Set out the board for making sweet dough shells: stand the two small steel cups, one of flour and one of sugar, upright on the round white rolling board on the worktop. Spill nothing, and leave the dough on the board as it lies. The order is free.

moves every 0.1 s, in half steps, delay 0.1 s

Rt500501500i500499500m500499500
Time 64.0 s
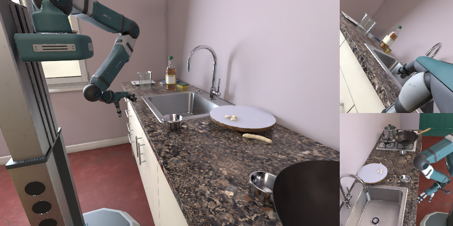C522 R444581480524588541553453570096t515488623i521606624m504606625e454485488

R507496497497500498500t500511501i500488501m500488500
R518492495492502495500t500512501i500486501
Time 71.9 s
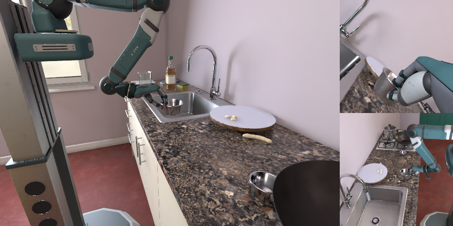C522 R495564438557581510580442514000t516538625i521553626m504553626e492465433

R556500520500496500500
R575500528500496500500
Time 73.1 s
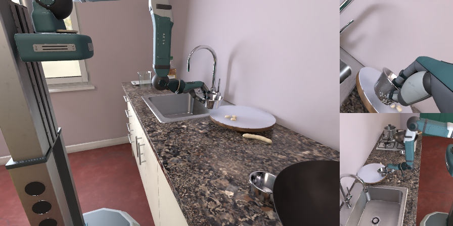C522 R549564457556582514579442519000t516538625i521553626m504553626e489450439

R588506534501498498500
R575514528
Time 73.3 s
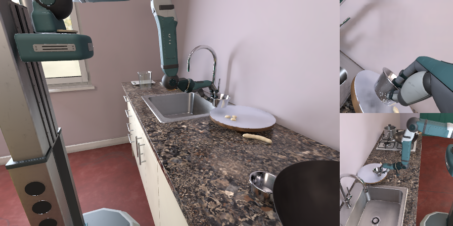C522 R559564461556582514579442520000t516538625i521553626m504553626e489453440

R548528517
R523538508
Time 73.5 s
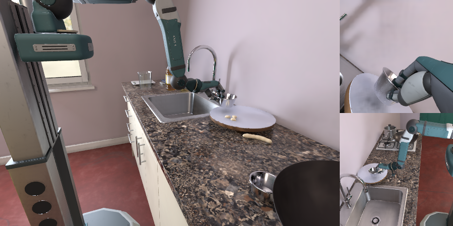C522 R567566464556581515579442520000t516538625i521553626m504553626e490457440

R506538502
R501528498
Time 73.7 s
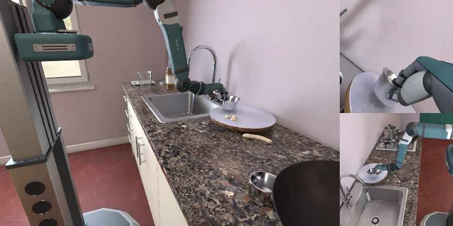C522 R568571465556581515579442520000t516538625i521553626m504553626e490462440

R498514499
hold
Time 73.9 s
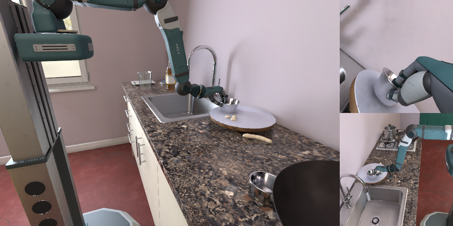C522 R568573465556581515579442520000t516538625i521553626m504553626e490463440

hold
hold
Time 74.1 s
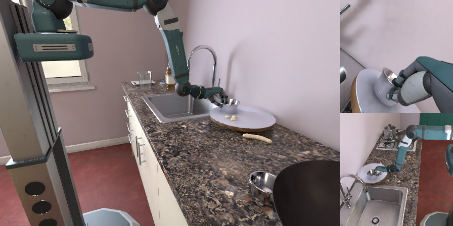C522 R568573465556581515579442520000t516538625i521553626m504553626e490463440

hold
hold
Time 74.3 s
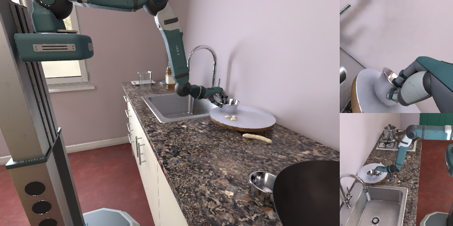C522 R568573465556581515579442520000t516538625i521553626m504553626e490463440

hold
hold
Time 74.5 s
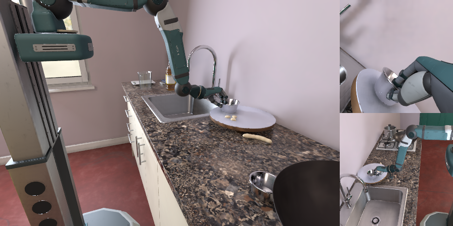C522 R568573465556581515579442520000t516538625i521553626m504553626e490463440

Rt500508497i500495498m500496498
Rt500502500i500499500m500499500
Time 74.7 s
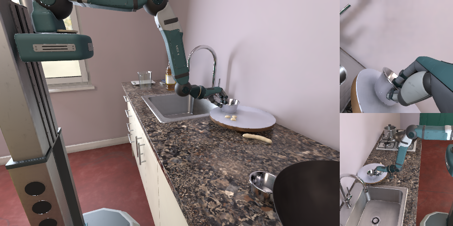C522 R568573465556581515579442520000t516538625i521553626m504553626e490463440

Rt500498500i500502500m500502500
Rt500496500i500503500m500504500
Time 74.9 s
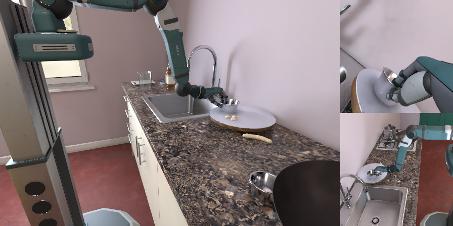C522 R568573465556581515579442520001t515538625i521554626m504553627e490463440

Rt500494500i500507500m500509500
Rt500487499i500514499m500515498
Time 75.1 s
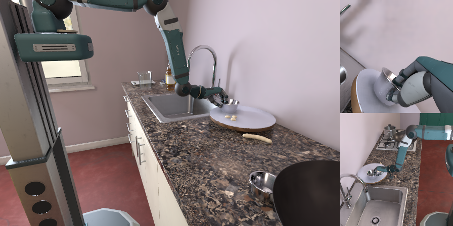C522 R568573465556581515579442520006t515535625i521556626m504556626e490463440

Rt500491500i500511500m500511499
Rt500495500i500506500m500505500
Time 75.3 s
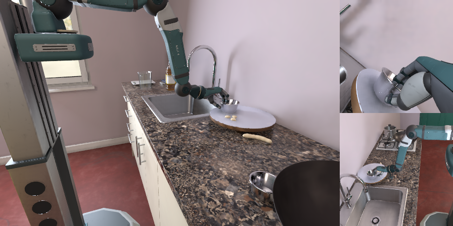C522 R568573465556581515579442520025t515527625i521566625m504567625e490463440

hold
Rm500499500
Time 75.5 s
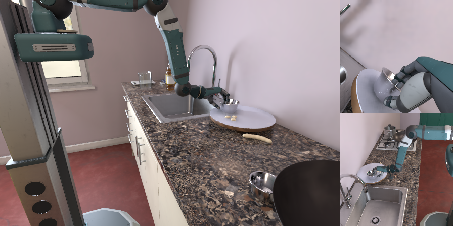C522 R568573465556581515579442520027t515526625i521567626m504568626e490463440

R498496499
R491486496
R480468494
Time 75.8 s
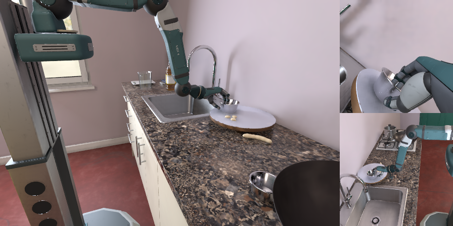C522 R568573464556581515579442520027t515526625i521567626m504568626e490463440

R471446493
R469434489499500502500
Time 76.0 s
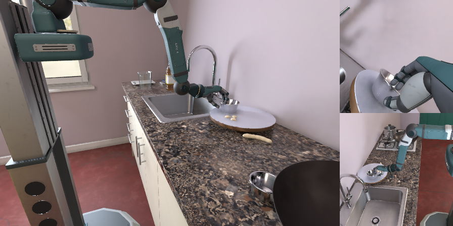C522 R565569464557581515579442520027t515526625i521567626m504567626e490456440

R477436485499502502500
R488450471498504503500
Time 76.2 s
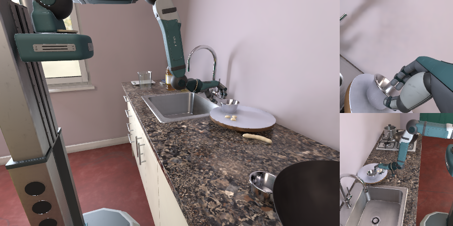C522 R562562463556581515579442520027t515526625i521567626m504567626e489449439

R493466445497510508500
R494478422498514511500
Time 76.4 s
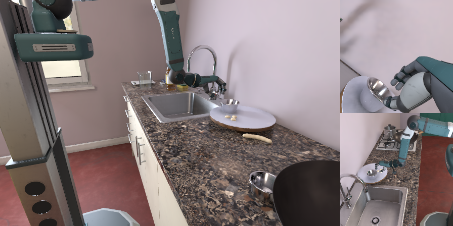C522 R561557459555582513580443519027t515526625i521567626m504567626e488443437

R494488407500516512500
R495496401498518513500
